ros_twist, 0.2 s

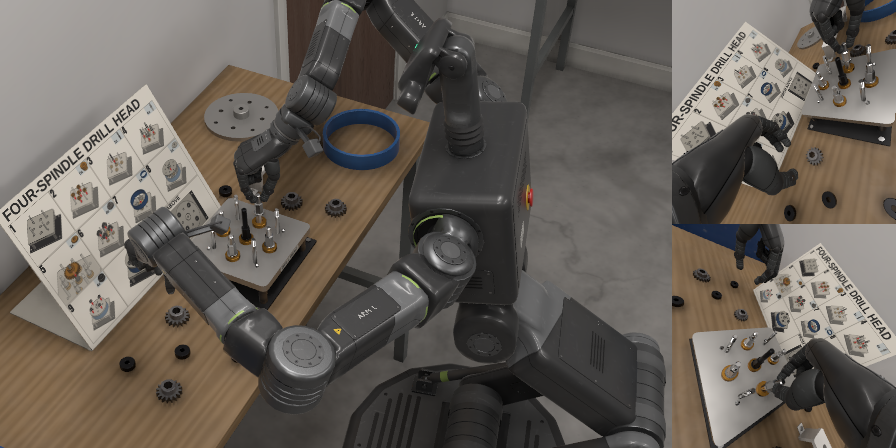R 429 16 135, 3 0 -100, 89 45 3, 0, tips 17 36 124, 16 55 125, 7 45 63, -10 43 56, -22 42 51. L 518 260 142, 0 0 -100, -57 82 0, 34, tips 15 -22 124, 24 -71 125, 6 -71 125, -10 -40 66, -21 -39 60. Camera -45 1357 1391, 17 -71 -68, -97 -23 0

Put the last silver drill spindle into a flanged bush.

right_twist: {linear: {x: 0.003, y: 0.001, z: -0.022}, angular: {x: 0.00, y: 0.00, z: 0.00}}
right_gripper: {position: 0.000}
right_thumb: {thumb_x: -0.009, thumb_y: -0.001, thumb_z: -0.003}
right_index: {index_x: 0.000, index_y: 0.000, index_z: 0.000}
right_middle: {middle_x: 0.000, middle_y: 0.000, middle_z: 0.000}
right_ring: {ring_x: 0.000, ring_y: 0.000, ring_z: 0.000}
right_little: {little_x: 0.000, little_y: 0.000, little_z: 0.000}
left_twist: {linear: {x: 0.000, y: 0.000, z: 0.000}, angular: {x: 0.00, y: 0.00, z: 0.00}}
left_gripper: {position: 0.034}
left_thumb: {thumb_x: 0.000, thumb_y: 0.000, thumb_z: 0.000}
left_index: {index_x: 0.000, index_y: 0.000, index_z: 0.000}
left_middle: {middle_x: 0.000, middle_y: 0.000, middle_z: 0.000}
left_ring: {ring_x: 0.000, ring_y: 0.000, ring_z: 0.000}
left_little: {little_x: 0.000, little_y: 0.000, little_z: 0.000}
